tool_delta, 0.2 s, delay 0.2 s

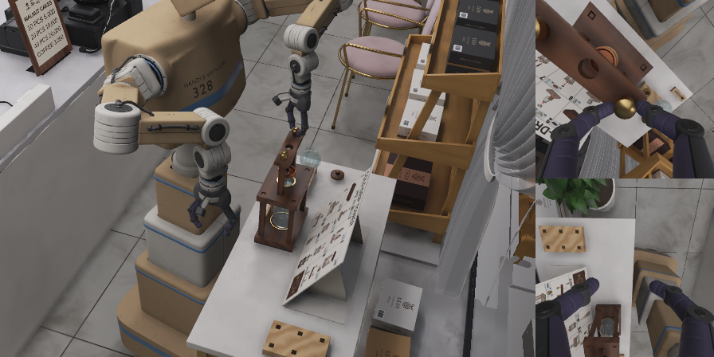R -80 1102 1059, 0 100 0, -94 0 33, 59, tips 0 -39 146, 0 37 147. L 145 1108 1493, 0 100 1, -46 -1 89, 22, tips 0 20 146, 0 -19 146. Base. Camera 1483, 3 66 75, 100 -5 0

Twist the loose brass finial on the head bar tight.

R500500500500500500501t500500500i500500500 L500500500501500518481t500469483i500543473
